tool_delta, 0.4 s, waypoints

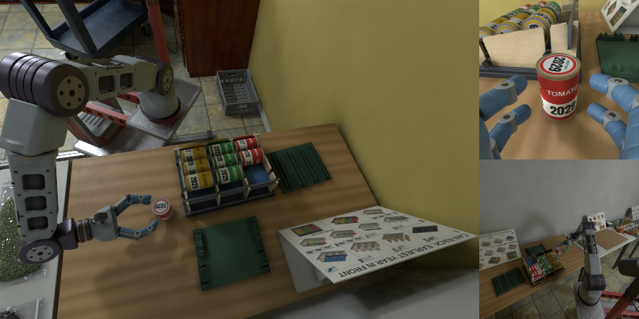R -196 696 158, 87 31 38, 40 0 -92, 65, tips 19 -41 146, 18 40 146, -18 40 146, -18 -40 146. Base. Camera 1561, 11 88 46, 99 -12 0

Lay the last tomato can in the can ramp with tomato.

R479502540500500500501t500501500i500500500m500500500r500500500 B500500500
